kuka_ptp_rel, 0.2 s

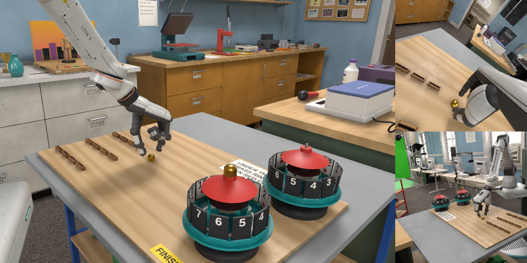R joints -50 28 112 -72 23 85, 494 447 56, -1 0 -100, 94 33 -1, 20, tips 21 38 176, 21 96 178, 9 62 105, -14 57 94, -30 55 85. Torso joints 518. Base. Camera 335 -515 465, 29 89 -34, 95 -31 2

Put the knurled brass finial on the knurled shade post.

PTP_REL {A1 0.03, A2 0.11, A3 -0.04, A4 -0.17, A5 -0.05, A6 0.19}
GRIP(20.4)
